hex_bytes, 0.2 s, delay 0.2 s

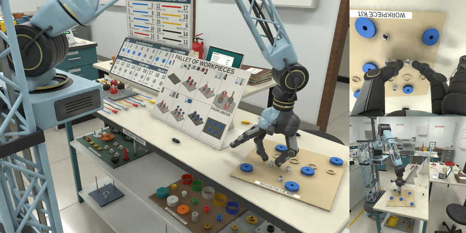R 308 526 852, -5 100 4, -80 -6 60, 21, tips 0 -23 176, 30 125 157, 0 21 178, -30 124 157. Base. Camera 566, 0 41 91, 100 1 0

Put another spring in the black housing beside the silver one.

8047F980F800800800DD6800800800800800800800800800800800800800800800
